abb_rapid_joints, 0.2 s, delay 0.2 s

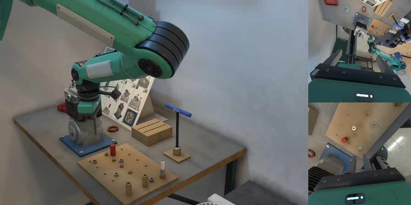R joints 38 58 -92 127 38 -73 -45, 298 -241 114, 0 -1 -100, -84 -54 1, 22. L joints 111 -3 -119 50 -27 103 -135, 604 -60 558, -55 -7 -83, -1 -100 9, 110. Torso joints 821. Base. Camera -348 -987 610, 74 56 -38, 60 -80 -1
T_ROB_R: MoveAbsJ [38.0,57.5,-92.3,126.6,38.0,-72.8,-44.7], vmax, fine, tool0;
T_ROB_R: g_MoveTo 21.7;
T_ROB_L: MoveAbsJ [111.5,-3.5,-119.0,50.2,-27.2,103.0,-135.1], vmax, fine, tool0;
T_ROB_L: g_MoveTo 110.0;
Set_torso [821.0];
Set_base [0.0,0.0,0.0];

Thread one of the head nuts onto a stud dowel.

T_ROB_R: MoveAbsJ [34.7,53.8,-95.0,116.8,33.6,-65.5,-45.1], vmax, fine, tool0;
T_ROB_L: MoveAbsJ [111.5,-3.4,-119.0,50.4,-27.2,102.9,-135.1], vmax, fine, tool0;
